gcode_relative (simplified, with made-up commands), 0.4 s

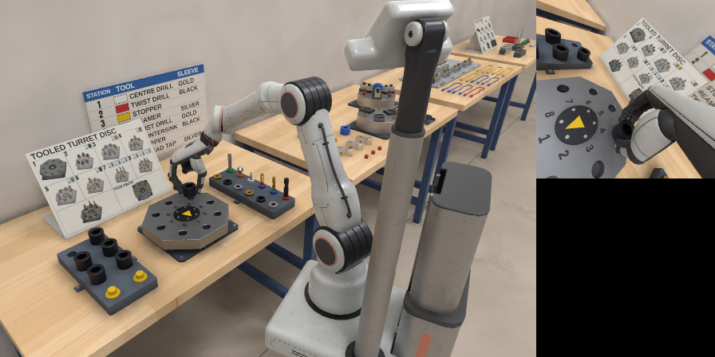R 666 -185 103, -1 -1 -100, 97 25 -1, 36, tips 21 38 176, 34 96 178, 8 96 178, -15 60 80, -31 60 72. Base. Camera -131 803 855, 39 -78 -50, -89 -45 1

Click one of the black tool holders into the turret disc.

G91 G1 X-0.4 Y0.7 Z-14.6 A0.0 B0.0 C0.0 S21.7
